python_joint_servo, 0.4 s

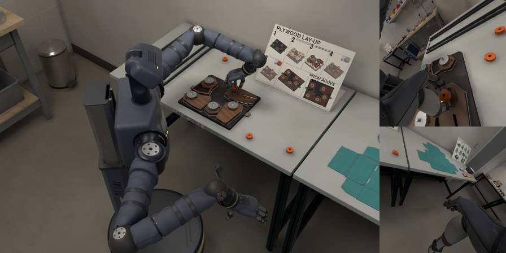R joints 83 107 -68 131 -95 67 -153, 381 -420 155, 0 0 -100, 100 0 0, 96, tips 15 -12 123, 21 106 124, 4 106 125, -13 107 122, -28 104 102. L joints 104 47 -115 83 109 -114 -169, 477 363 66, 0 0 -100, 93 -37 0, 24, tips 15 -26 124, 23 -66 126, 5 -65 125, -10 -43 56, -22 -41 51. Torso joints 624. Base. Camera 182 -1124 1351, 3 69 -72, 100 -8 -4
right.servo_j([1.444, 1.866, -1.183, 2.281, -1.650, 1.165, -2.667])
right.gripper.move(0.096)
right.move_thumb(0.015, -0.012, 0.123)
right.move_index(0.021, 0.106, 0.124)
right.move_middle(0.004, 0.106, 0.125)
right.move_ring(-0.013, 0.107, 0.122)
right.move_little(-0.028, 0.104, 0.102)
left.servo_j([1.823, 0.826, -2.007, 1.449, 1.894, -1.983, -2.944])
left.gripper.move(0.024)
left.move_thumb(0.015, -0.026, 0.124)
left.move_index(0.023, -0.066, 0.126)
left.move_middle(0.005, -0.065, 0.125)
left.move_ring(-0.010, -0.043, 0.056)
left.move_little(-0.022, -0.041, 0.051)
torso.move(0.624)
base.move(0.000, 0.000, 0.000)

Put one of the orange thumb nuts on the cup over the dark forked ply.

right.servo_j([1.444, 1.865, -1.182, 2.281, -1.650, 1.166, -2.666])
left.servo_j([1.803, 0.834, -1.987, 1.388, 1.972, -1.981, -2.811])
left.gripper.move(0.029)
left.move_thumb(0.015, -0.023, 0.124)
left.move_index(0.023, -0.069, 0.126)
left.move_middle(0.005, -0.067, 0.125)
left.move_ring(-0.011, -0.042, 0.056)
left.move_little(-0.021, -0.041, 0.051)
